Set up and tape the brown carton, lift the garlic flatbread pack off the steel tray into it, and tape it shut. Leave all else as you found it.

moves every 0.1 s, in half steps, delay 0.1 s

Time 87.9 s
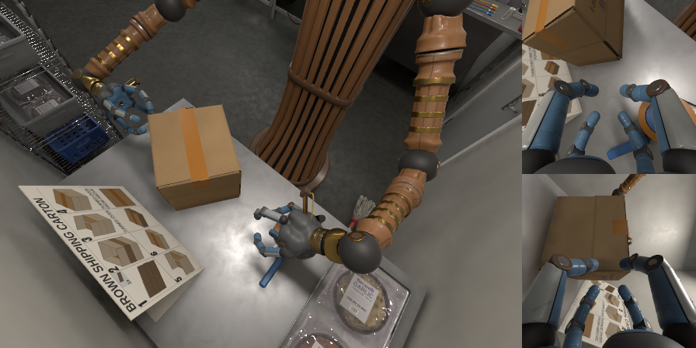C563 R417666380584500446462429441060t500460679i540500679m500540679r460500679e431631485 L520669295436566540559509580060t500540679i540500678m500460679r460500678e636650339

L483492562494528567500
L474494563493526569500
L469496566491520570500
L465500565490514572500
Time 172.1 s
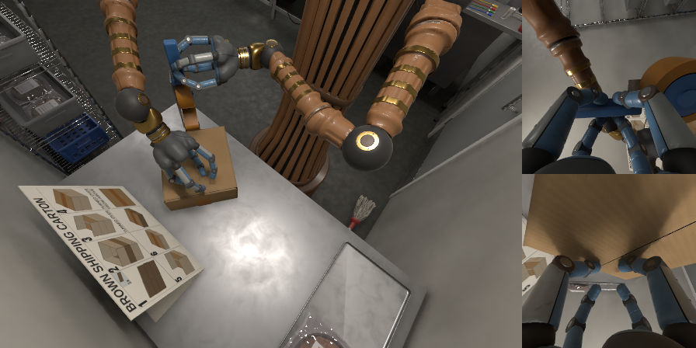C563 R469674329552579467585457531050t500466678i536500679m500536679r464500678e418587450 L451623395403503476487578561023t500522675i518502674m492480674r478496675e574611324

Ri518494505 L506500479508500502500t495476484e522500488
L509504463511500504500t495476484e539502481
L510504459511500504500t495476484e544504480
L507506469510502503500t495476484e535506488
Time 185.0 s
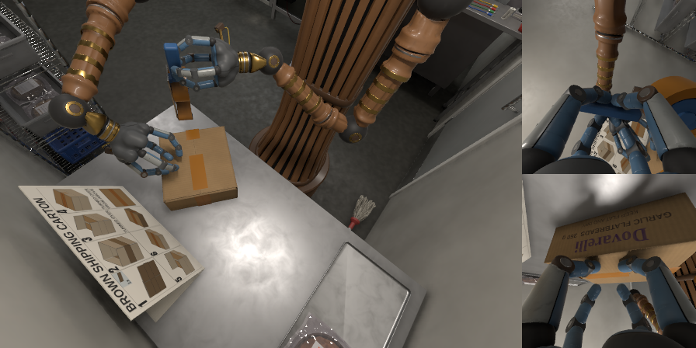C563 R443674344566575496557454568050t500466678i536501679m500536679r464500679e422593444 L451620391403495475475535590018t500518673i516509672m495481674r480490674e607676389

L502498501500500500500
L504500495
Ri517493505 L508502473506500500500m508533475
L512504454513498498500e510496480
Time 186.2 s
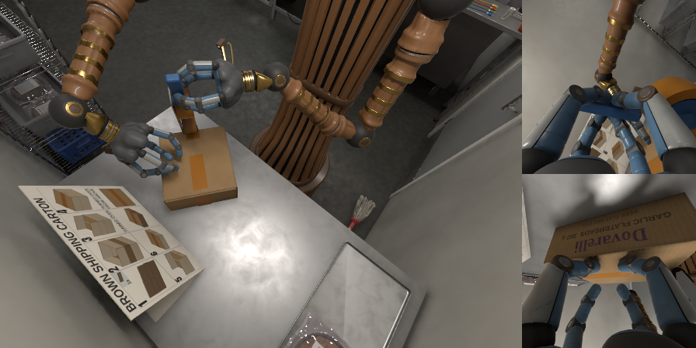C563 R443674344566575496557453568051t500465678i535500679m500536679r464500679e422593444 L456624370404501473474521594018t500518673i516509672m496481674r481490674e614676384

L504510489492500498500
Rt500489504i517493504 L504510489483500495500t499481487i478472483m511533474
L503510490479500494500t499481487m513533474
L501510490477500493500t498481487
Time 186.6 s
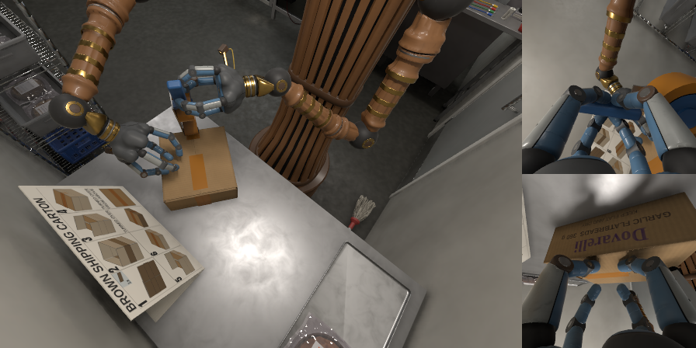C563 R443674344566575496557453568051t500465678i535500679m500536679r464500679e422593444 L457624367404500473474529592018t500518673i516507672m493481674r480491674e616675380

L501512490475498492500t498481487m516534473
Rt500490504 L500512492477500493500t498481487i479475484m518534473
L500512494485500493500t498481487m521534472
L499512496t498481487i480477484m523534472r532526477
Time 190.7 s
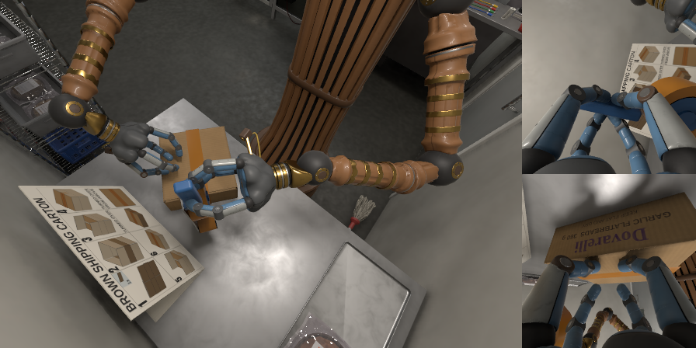C563 R443674344566575496557453568051t500465678i536500679m500536679r464500679e422593444 L477618289404501472475540588019t500520674i518509673m498481674r481491673e645634327

L526488408515498505500t495481487r529528477
L525488418513498504500t495481487
L514492454t495481487i475471481m521528478r528529478
L504496489t495481487
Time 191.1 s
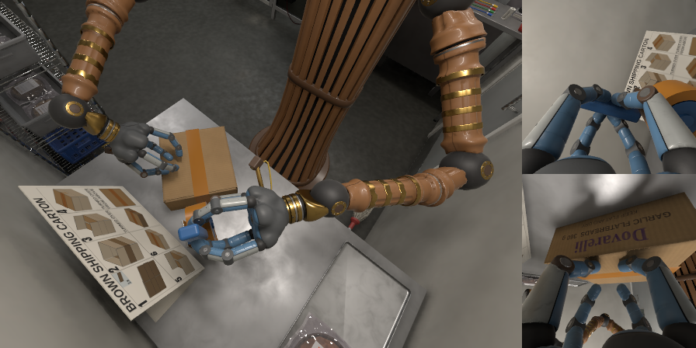C563 R443674344566575496557453568050t500465678i536500679m500536679r464500679e422593444 L482616270404501471473530591019t500519674i518510673m499481674r483490673e649622320

Lt495481487
Rt500489504 Lt495481487r526530479
Ri515491504 L499498502502500501500t495481487
Lt495481487
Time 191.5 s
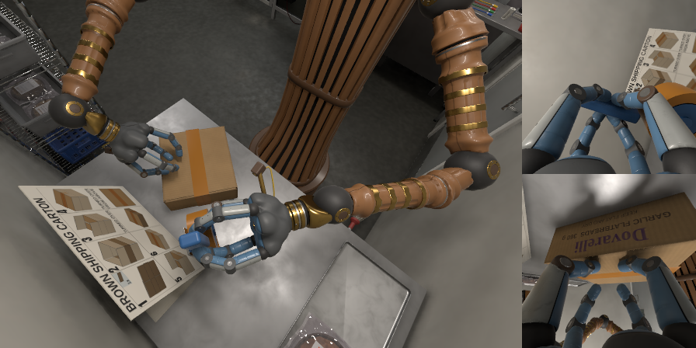C563 R443674344566575496557453568051t500465678i536500679m500536679r464500679e422593444 L482616270404501471473530591019t500519674i518511673m500481674r483489673e649622320

R501506504 L501510502505500491500t495481487i474470480
R501486504 L504524501506500479500t495481487m519528478
R499466504 L509530499509500469500t495480487r526530480
R498454506t500497501i510496502e496476501 L513532500512500462500t495480487e500380452
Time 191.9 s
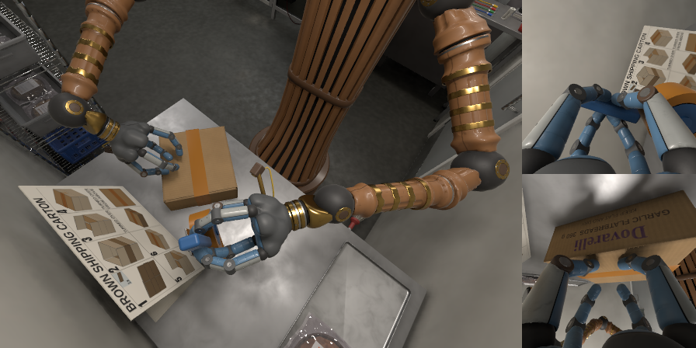C563 R443672344566575496557453567059t500457682i544494682m500536679r464500679e421592446 L482620269405512471476530592019t500520674i518511673m500481674r483489673e651611315

R500448513t500507498i496504499e492470506 L516532501514500456500t495480487e485366454
R504446522t500509497i488507497e492476512 L518534501515500450500t495480486e470356453
R502448528i487507496e490480520 L519536500516500446500t495480486e452376464
R502452534i491504497e490480524 L517540499519500445500t495480486e436392470
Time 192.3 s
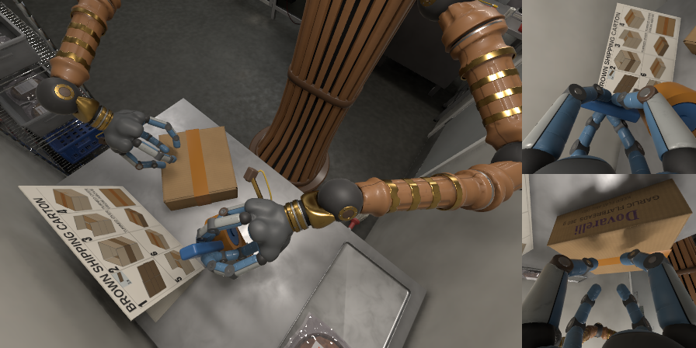C563 R443661347566575496557453568054t500462680i542497681m500536679r464500679e418585452 L486630268415546474485527595019t500520674i518511673m500481674r483489673e647585307

R501454538e489480528 L517542499517502445500t495480486e420394475
R503454539e490478533 L518542497515504444500t495480486e408410480
R503454537 L518540495505516443500t495480486
R504458535 L518536497492536445500t495480486
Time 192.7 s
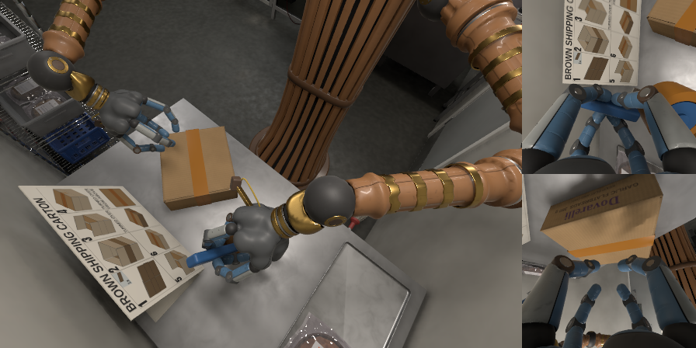C563 R443650355566575496557454568052t500464679i536499679m500536679r464500679e414579462 L491641267441579482498520598019t500520674i518511673m500482674r483490673e631566303

R505460533 L518536497487550448500t495479486m519528479
R505460533e495480522 L518538495488560450500t495479486
R505460533e496478520 L521540494490566451500t495479486
R504472522 L521542494491568453500t495479486
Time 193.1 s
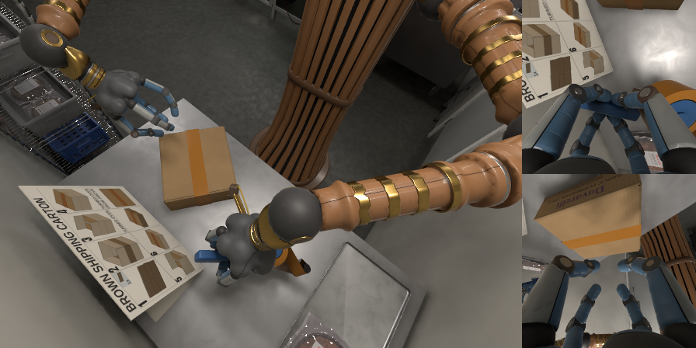C563 R443642362566575496557454568052t500464679i536499679m500536679r464500679e413574470 L496651267469595492545522587019t500520674i518511673m500482674r483490673e614564303

L520542496496570459500t495479486
L523544494499574464500t495479486e412526515
L523546492499578470500t495479485e424528516
L525546493500578481500t495479485e452536513
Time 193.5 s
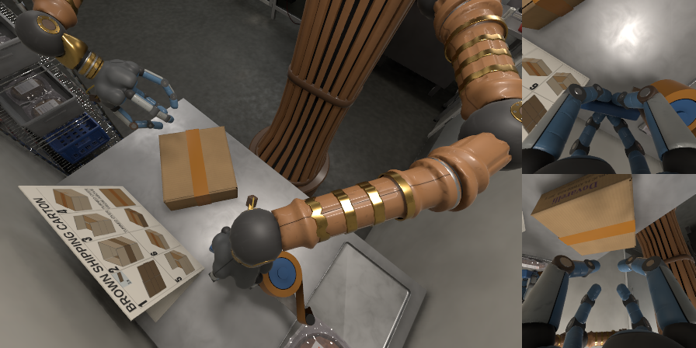C563 R443639364566575496557453568052t500464679i536499679m500536679r464500679e413574470 L501661265494600500588506548019t500520674i518511673m500482674r483490673e599568306

L529546494499578491500t495479485e477532506
L531542493497576497500t495479485
L528540496496572499500t495479485
L525536495496568499500t495478485
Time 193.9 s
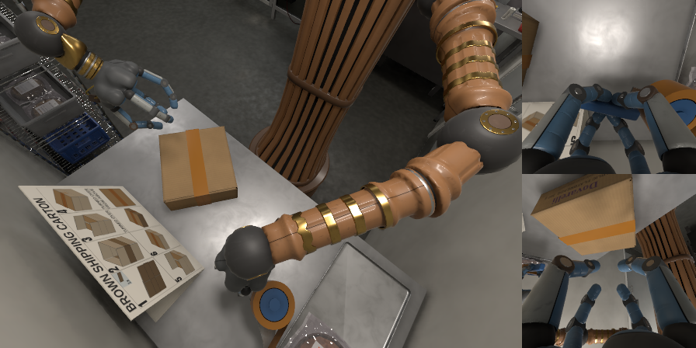C563 R444639364566575496557453568052t500464679i536499679m500536679r464500679e413574470 L506671264499600502599501489019t500520674i518511673m500482674r483490673e601575306

L522534496496566499500t495478485e498522501
L522532496496562499500t495478485e499520502
L521526498496556499500t495478485e499520502
L521522498496550499500t495478485e501518502
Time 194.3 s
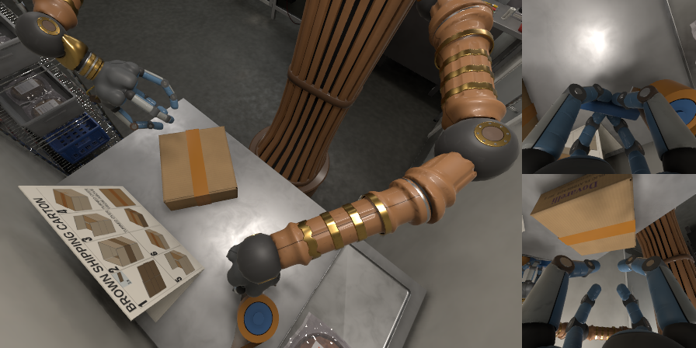C563 R443639364566575496557453568052t500464679i536499679m500536679r464500679e413574470 L511680263500600502582501443019t500520674i518511673m500482674r483490673e603579305

L519522500498546501500t495478485e499516502
L515518498496538501500t495478484
L513512498496532501500t495478484
L510508501496522501500t495478484i475469481
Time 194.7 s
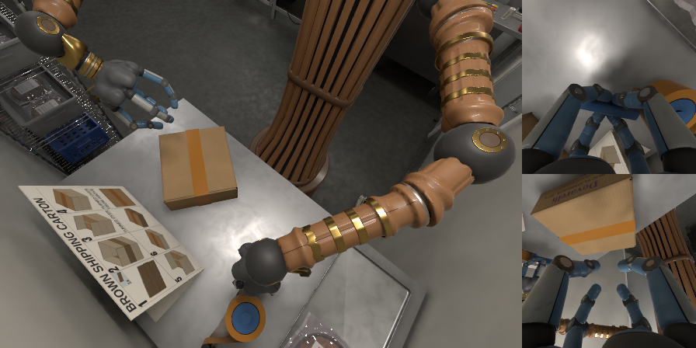C563 R444639364566575496557453568052t500464679i536499679m500536679r464500679e413574470 L514685262500600501559501419019t500520674i518512673m501482674r483490673e605582305

Lt495478484m518527479
Lt495478484
Lt495478484
Lt495478484
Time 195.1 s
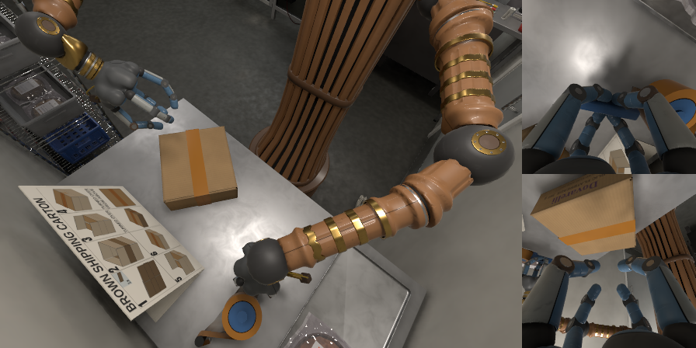C563 R444639364566575496557453568052t500464679i536499679m500536679r464500679e413574470 L515686262500600501553500415019t500520674i518512673m501482673r483490673e605582305

Lt495478484
Lt495478484
R504496501 L504496501495500503500t495478484
L506494502t495478484
L506494500498500501500t496478484
Lt496478484
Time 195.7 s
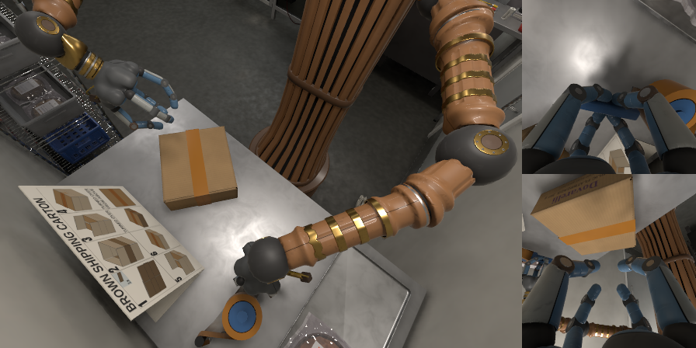C563 R444639364566575496557453568052t500464679i536499679m500536679r464500679e413574470 L515686262500600500553500415019t500520674i518512673m501482673r483490673e606582305

Lt496477484
L501498502t496477484
L501514504498498501500t496477483
L501530504498496501500t496477483
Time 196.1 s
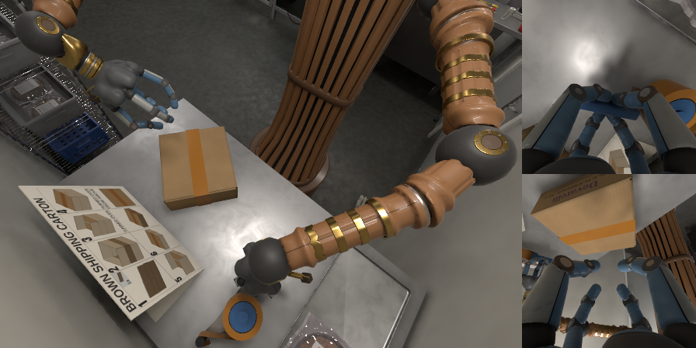C563 R444639364566575496557453568052t500464679i536499679m500536679r464500679e413574470 L515686262500600500553500415019t500520674i518512673m501482673r483490673e605583305

L501534502496496501500t496477483
L501528502496496501500t496477483e479520506
L503524503t496477483e480518504
L504520501t496477484e484518504
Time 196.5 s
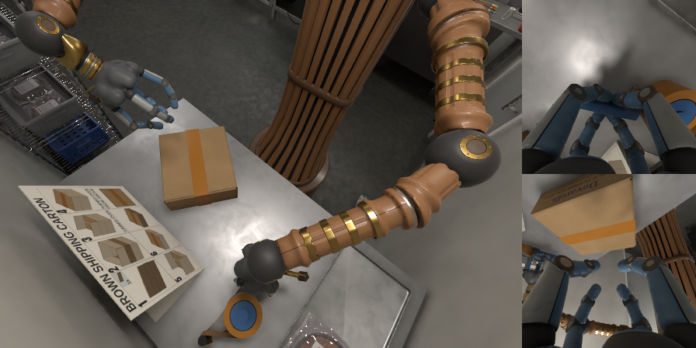C563 R444639364566575496557453568052t500464679i536499679m500536679r464500679e413573470 L515694262500600500556500417019t500520674i518511673m501481674r483489673e603587306

L503512503t496478484e487514502
Lt496478484r525530480e484508504
Lt496478484m517528479
Lt496478484
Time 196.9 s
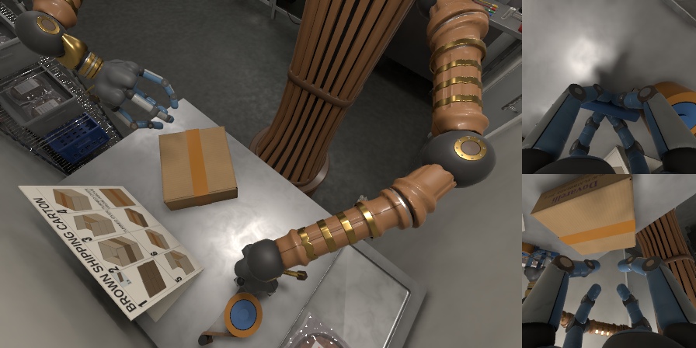C563 R444639364566575496557453568052t500464679i536499679m500536679r464500679e413574470 L515697262500600499556499417019t500520674i518511673m501481674r484489673e604588306

L504500501502500501500t497483489i480476487m510523485r520523486
Lt499494497i492493496m504508496r508507496
Lt500501500i501500500m501500500r499500500
Lt500501500i501500500m501499500
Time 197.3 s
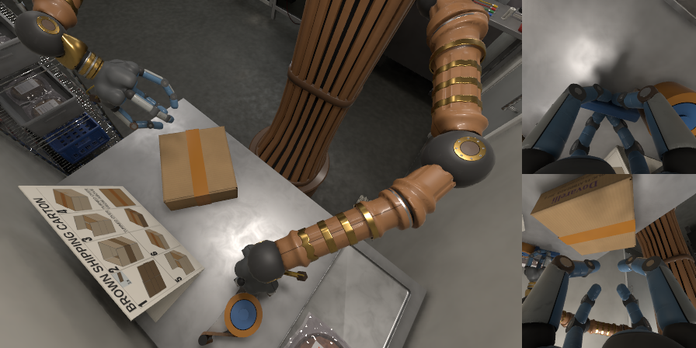C563 R444639364566575496557453568052t500464679i536499679m500536679r464500679e413574470 L515697262500600500556500417021t500520674i519512673m500480674r483488673e604589307

Lt500502500i502499500m501499500r498501500
Lt500502500i502499500m501498500r498502500
Lt500507500i508496501m501493500r491504501
Lt500517502i519495503m501482502r479505503
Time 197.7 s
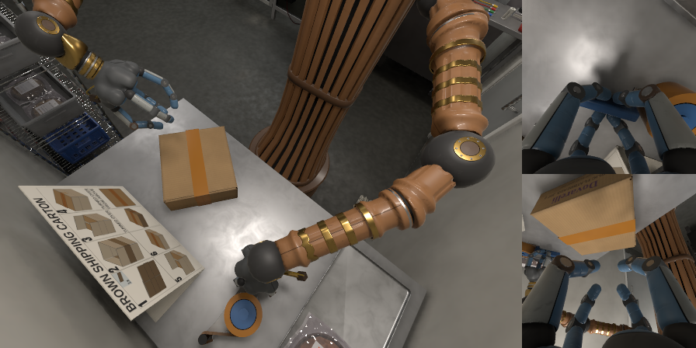C563 R444639364566575496557453568052t500464679i536499679m500536679r464500679e413574470 L515697262500600500556500417028t500524675i522512673m500477675r479488674e604589307

Lt500522503i530494504m500477503r468506504
Lt500519504i533492504m499479504r467512504
Lt500511502i516491502m499487502r485508502
Lt500505501i503494501m500493501r497505501
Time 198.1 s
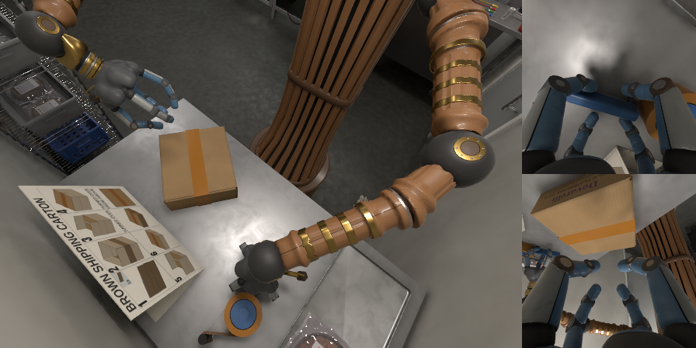C563 R444639364566575496557453568052t500464679i536499679m500536679r464500679e413574470 L515697262500600500556500417074t500547679i554503678m500454678r446500678e604589307

Li496497501r504500501
hold
Lt500501500m500499500
Lr501500500
L502492501
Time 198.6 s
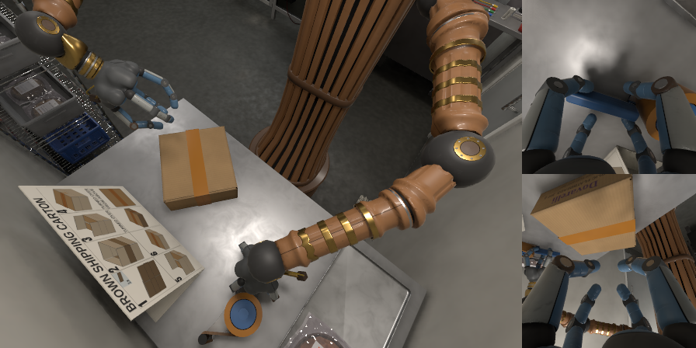C563 R444639364566575496557453568052t500464679i536499679m500536679r464500679e413574470 L515697262500600500556500417079t500549679i551500679m500451679r450500679e604589307

L502466501
L502436501
L505424506e504458493
L509424513e511454493
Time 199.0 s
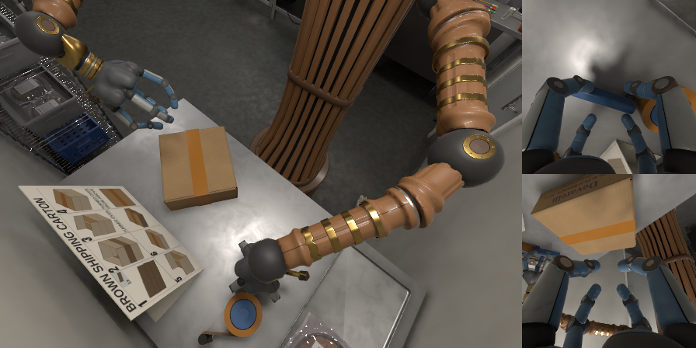C563 R444639364566575496557453568052t500464679i536499679m500536679r464500679e413574470 L515688262500600499556500417080t500550679i550500679m500450679r450500679e607582305

L516424522e519454493
L525424533
R504498501 L531422541
L537424551
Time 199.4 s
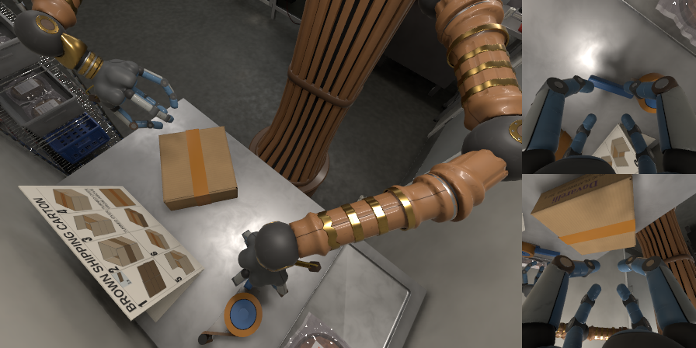C563 R444639364567575496557453568052t500464679i536499679m500536679r464500679e413573470 L519671268499600499556499417080t500550679i550500679m500450679r450500679e616570303

L538420554502500499500e544452499
L533426548e533448502
L520456529
L507484511
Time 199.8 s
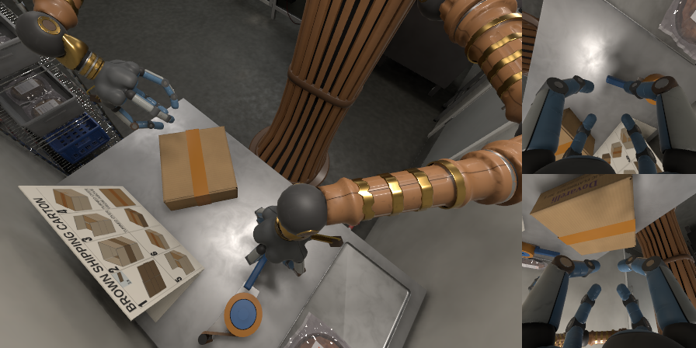C563 R444639364566575496557453568052t500464679i536499679m500536679r464500679e413574470 L526655279499600498556499417080t500550679i550500679m500450679r450500679e626559303

hold
hold
hold
hold
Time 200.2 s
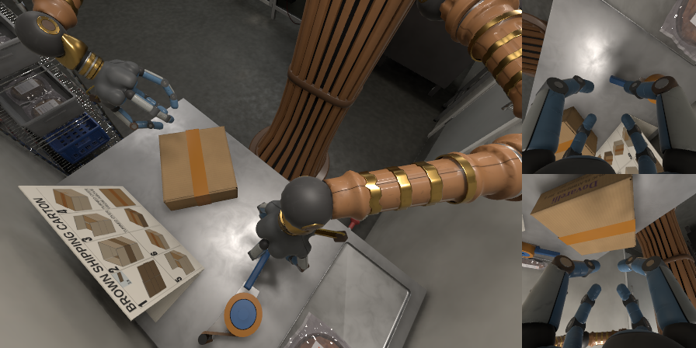C563 R444639364566575496557453568052t500464679i536499679m500536679r464500679e413574470 L526655279500600500556500417080t500550679i550500679m500450679r450500679e626559303

hold
L503498503
hold
hold
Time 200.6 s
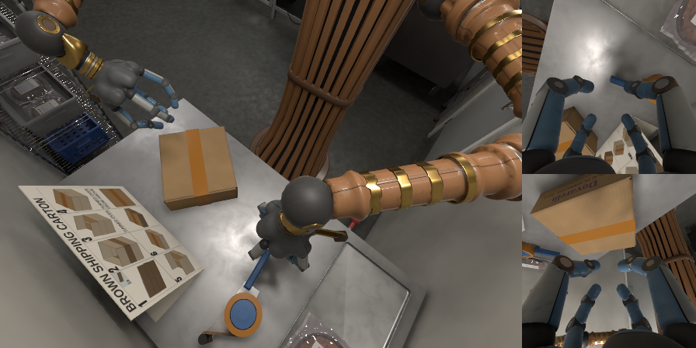C563 R444639364566575496557453568052t500464679i536499679m500536679r464500679e413574470 L526654279500600500556500417080t500550679i550500679m500450679r450500679e626559303

hold
hold
hold
hold
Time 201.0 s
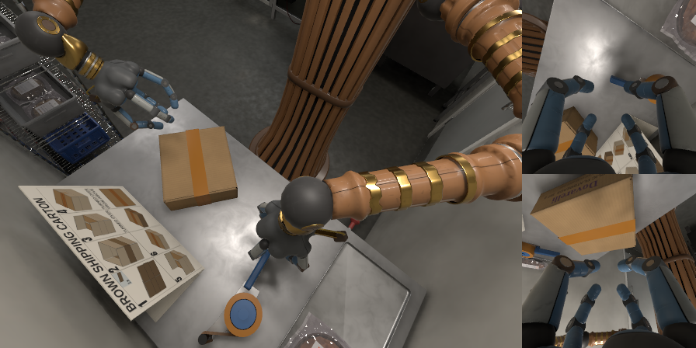C563 R444639364566575496557453568052t500464679i536499679m500536679r464500679e413574470 L526654279500600500556500417080t500550679i550500679m500450679r450500679e626559303

hold
hold
hold
hold
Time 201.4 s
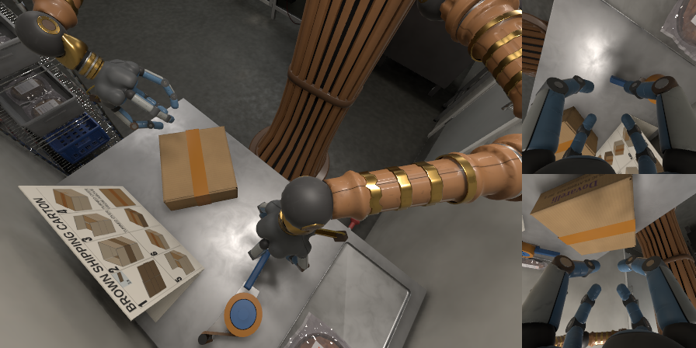C563 R444639364566575496557453568052t500464679i536499679m500536679r464500679e413574470 L526654279500600500556500417080t500550679i550500679m500450679r450500679e626559303

done
